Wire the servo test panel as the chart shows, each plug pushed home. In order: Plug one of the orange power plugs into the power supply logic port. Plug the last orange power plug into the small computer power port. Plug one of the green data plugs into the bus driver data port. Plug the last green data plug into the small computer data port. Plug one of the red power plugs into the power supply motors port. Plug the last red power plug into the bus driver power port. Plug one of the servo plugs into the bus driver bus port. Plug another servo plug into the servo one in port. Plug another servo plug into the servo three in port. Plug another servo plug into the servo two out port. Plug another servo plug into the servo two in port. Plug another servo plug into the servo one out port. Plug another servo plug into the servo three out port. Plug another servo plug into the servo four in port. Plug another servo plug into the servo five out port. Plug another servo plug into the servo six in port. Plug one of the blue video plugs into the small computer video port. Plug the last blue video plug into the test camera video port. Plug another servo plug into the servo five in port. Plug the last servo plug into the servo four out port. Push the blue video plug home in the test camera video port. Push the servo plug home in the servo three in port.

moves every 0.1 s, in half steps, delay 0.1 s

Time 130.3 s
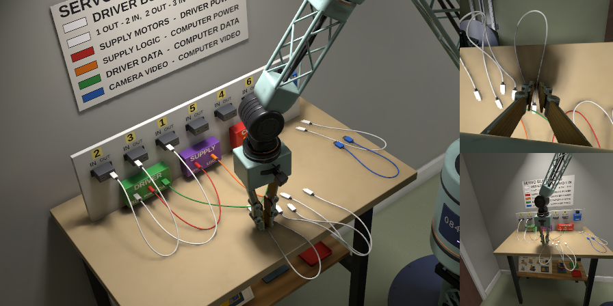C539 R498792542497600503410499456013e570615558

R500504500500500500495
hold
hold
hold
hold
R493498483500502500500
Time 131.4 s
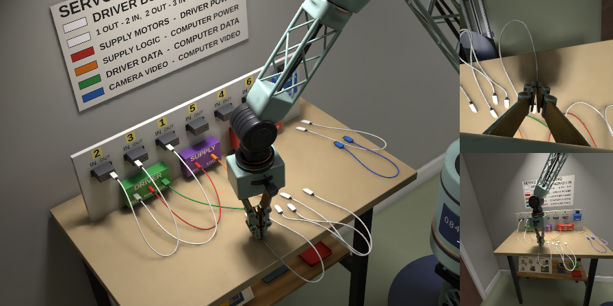C539 R494792532499600504405500470003e568617553

R487504466498516501500
R489508470498506501500
R493506483
R497500495
R500500500
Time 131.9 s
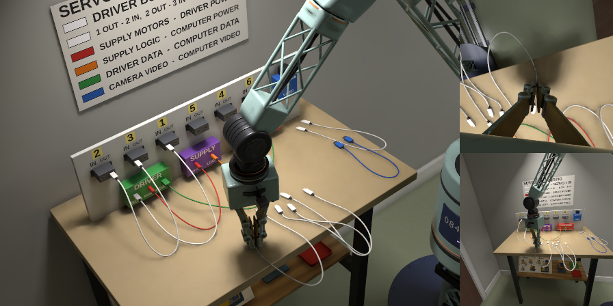C539 R491792525499600504402500480003e565620548

hold
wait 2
R500500500500500500515
R500500500500500500511
hold
hold
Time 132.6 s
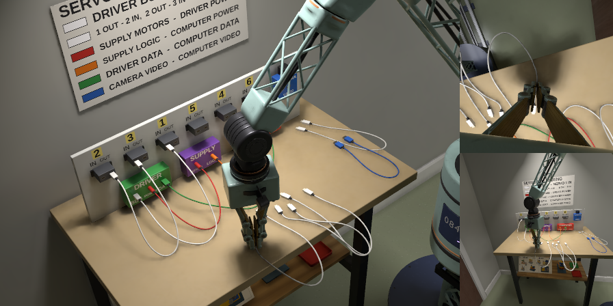C539 R491792525499600504402499480006e566620549

hold
hold
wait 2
R499480503
R498456505500500500528
R498430513503496501500
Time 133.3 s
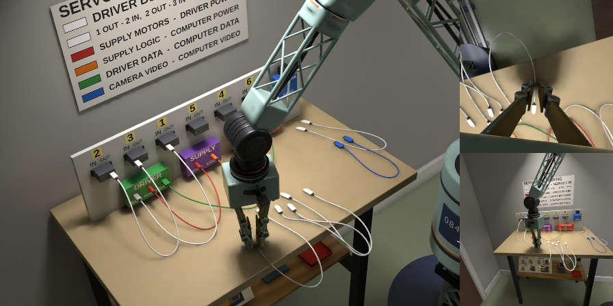C539 R491791525499600504402499480014e566619549

R494426523504492500500
R490438541504492500500
R484464556504494500500
R483486554504496500500
R488496542504496498500
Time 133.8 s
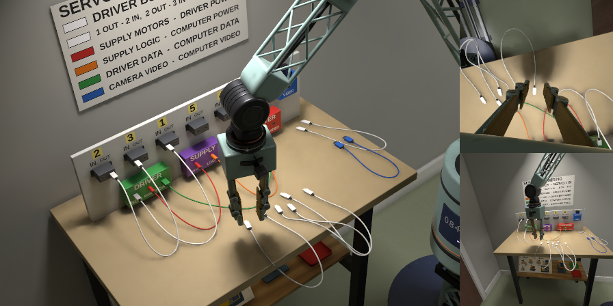C539 R489775534497600506403499474042e575612556

R496498522
R499500507503500501500
hold
hold
R500518500500496500479
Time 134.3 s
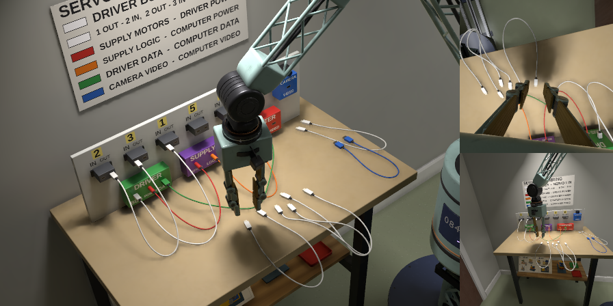C539 R488774540497600507404499473042e575612558

R500538500500494500500
R498558501500492500500
R496564502500490500500
R496558502
R498546501
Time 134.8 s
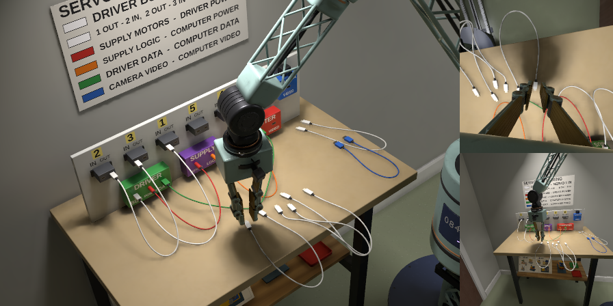C539 R487785540497600507406500467021e568616556

R503526501
R502516499
R500512500501500502479
R499510498
hold
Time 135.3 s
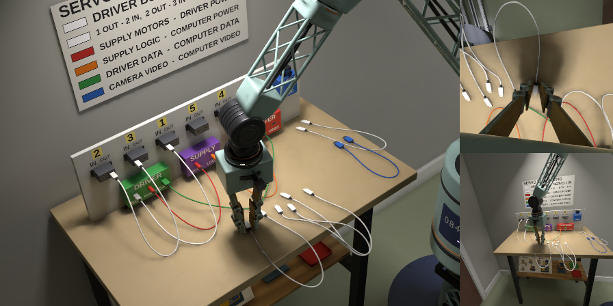C539 R487792540497600507406500466021e564619555

hold
hold
hold
hold
hold
R501478497
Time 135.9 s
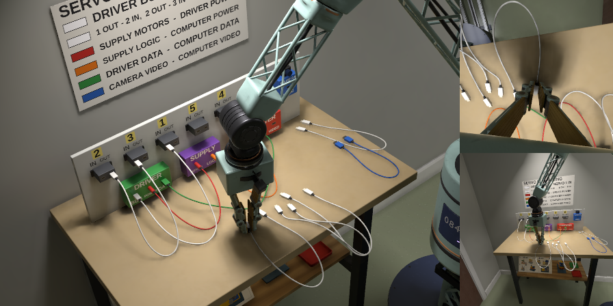C539 R487792540497600507406499466012e564619555

R499452494500498500500
R492422493500496500500
R478410493499494498500
R476396497499492498500
R473392500499492498500
